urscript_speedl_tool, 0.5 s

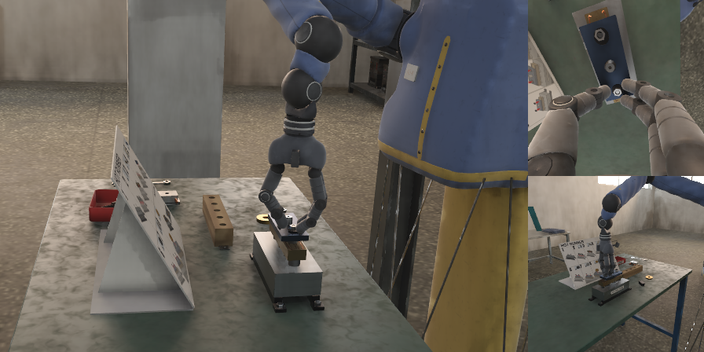R 81 449 1210, 0 100 0, 99 0 -13, 16, tips 0 -20 177, 15 18 178, -15 18 178. Base. Camera 604, 2 29 96, 100 -5 0

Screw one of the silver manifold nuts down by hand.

speedl(in_tool([-0.005, 0.002, 0.000, 0.01, 0.00, -1.91]), a=5)
rq_move(228)
set_thumb([0.000, 0.000, 0.000])
set_index([0.000, 0.000, 0.000])
set_middle([0.000, 0.000, 0.000])
set_base([0.000, 0.000, 0.000])
